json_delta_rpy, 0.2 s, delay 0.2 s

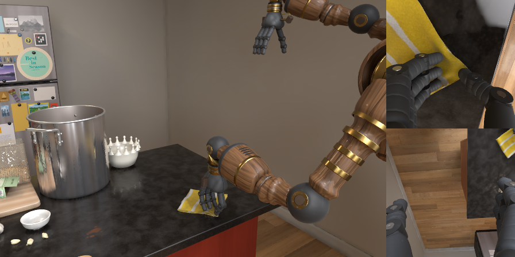R 666 14 1461, 0 0 -100, 0 100 0, 126, tips 0 -75 145, 23 74 147, 0 74 147, -23 74 147. L 521 422 935, 9 -1 -100, -99 5 -9, 23, tips 0 20 145, 23 -20 146, 0 -20 147, -23 -20 147. Camera -248 1031 1514, 79 -54 -28, -56 -83 0

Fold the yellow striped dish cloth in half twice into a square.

{"left": {"position": {"x": 0.5, "y": 0.1, "z": -0.2}, "grip": 0.12, "thumb": {"thumb_x": 0.0, "thumb_y": -6.8, "thumb_z": -2.3}, "index": {"index_x": 0.0, "index_y": 2.7, "index_z": -0.9}, "middle": {"middle_x": 0.0, "middle_y": 5.1, "middle_z": -1.6}, "ring": {"ring_x": 0.0, "ring_y": 4.3, "ring_z": -1.1}}}
